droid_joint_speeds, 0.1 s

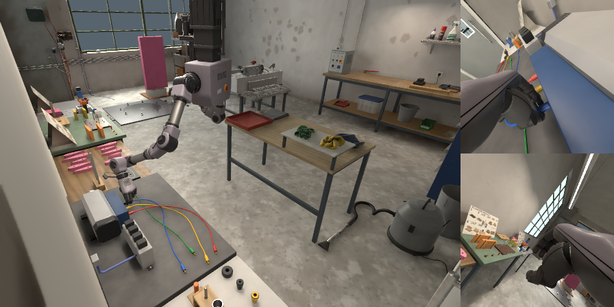R joints 0 1 128 0 -50 0, 538 -276 385, 66 -1 -75, 75 1 66, 37, tips 15 21 125, 23 73 125, 5 73 125, -11 40 66, -27 38 59. L joints -12 41 72 23 -95 149, 180 652 57, 1 4 -100, 92 -38 0, 8, tips 13 -33 124, 21 -56 126, 5 -55 125, -12 -43 56, -28 -40 51. Torso joints 638. Base. Camera -829 1405 989, 38 -79 -48, -90 -44 1

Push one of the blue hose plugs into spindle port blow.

[0.00, 0.02, 0.00, 0.00, 0.00, 0.01, 0.61, 0.000, 0.000, 0.000, 0.000, 0.000, 0.000, 0.000, 0.000, 0.000, 0.000, 0.000, 0.000, 0.000, 0.000, 0.000, 0.05, 0.00, -0.06, -0.02, 0.03, -0.03, 1.00, 0.000, 0.000, 0.000, 0.000, 0.000, 0.000, 0.000, 0.011, -0.001, 0.000, 0.000, 0.000, 0.000, 0.000, 0.000, 0.000, 0.000, 0.000, 0.00]
